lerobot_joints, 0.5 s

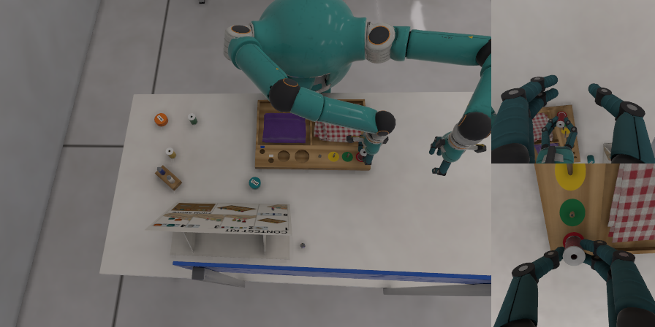R joints 143 6 -99 70 -60 71 86, 403 210 56, 0 0 -100, -100 0 0, 18, tips 0 -18 145, 12 18 145, -12 16 146. L joints 108 100 -64 103 -74 99 22, 469 400 165, 1 1 -100, 99 -17 0, 46, tips 0 32 145, 12 -31 147, -12 -31 147. Torso joints 365. Base. Camera 884 -85 1216, -35 -10 -93, -5 99 -9
{"right_j1.pos": 143.3, "right_j2.pos": 6.5, "right_j3.pos": -98.8, "right_j4.pos": 70.1, "right_j5.pos": -60.1, "right_j6.pos": 71.3, "right_j7.pos": 85.8, "right_grip.pos": 14, "right_thumb_x.pos": 0.0, "right_thumb_y.pos": -18.3, "right_thumb_z.pos": 145.0, "right_index_x.pos": 11.5, "right_index_y.pos": 18.0, "right_index_z.pos": 145.4, "right_middle_x.pos": -11.5, "right_middle_y.pos": 16.2, "right_middle_z.pos": 145.8, "left_j1.pos": 107.7, "left_j2.pos": 99.8, "left_j3.pos": -64.0, "left_j4.pos": 103.0, "left_j5.pos": -74.4, "left_j6.pos": 98.8, "left_j7.pos": 21.5, "left_grip.pos": 37, "left_thumb_x.pos": 0.0, "left_thumb_y.pos": 32.2, "left_thumb_z.pos": 145.4, "left_index_x.pos": 11.5, "left_index_y.pos": -31.0, "left_index_z.pos": 146.6, "left_middle_x.pos": -11.5, "left_middle_y.pos": -30.8, "left_middle_z.pos": 146.7, "t1.pos": 365.4, "forward.pos": 0.0, "left.pos": 0.0, "turn_left.pos": 0.0}

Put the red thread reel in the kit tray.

{"right_j1.pos": 143.5, "right_j2.pos": 6.7, "right_j3.pos": -98.6, "right_j4.pos": 70.0, "right_j5.pos": -59.9, "right_j6.pos": 71.7, "right_j7.pos": 85.6, "right_grip.pos": 3, "right_thumb_x.pos": 0.0, "right_thumb_y.pos": -3.3, "right_thumb_z.pos": 139.1, "right_index_x.pos": 11.5, "right_index_y.pos": 2.0, "right_index_z.pos": 139.4, "right_middle_x.pos": -11.5, "right_middle_y.pos": 7.2, "right_middle_z.pos": 142.8, "left_j1.pos": 107.7, "left_j2.pos": 99.8, "left_j3.pos": -63.9, "left_j4.pos": 103.0, "left_j5.pos": -74.4, "left_j6.pos": 98.9, "left_j7.pos": 21.6, "left_grip.pos": 36, "left_thumb_x.pos": 0.0, "left_thumb_y.pos": 31.5, "left_thumb_z.pos": 145.7, "left_index_x.pos": 11.5, "left_index_y.pos": -30.6, "left_index_z.pos": 146.9, "left_middle_x.pos": -11.5, "left_middle_y.pos": -30.2, "left_middle_z.pos": 146.8, "t1.pos": 365.4, "forward.pos": 0.0, "left.pos": 0.0, "turn_left.pos": 0.0}
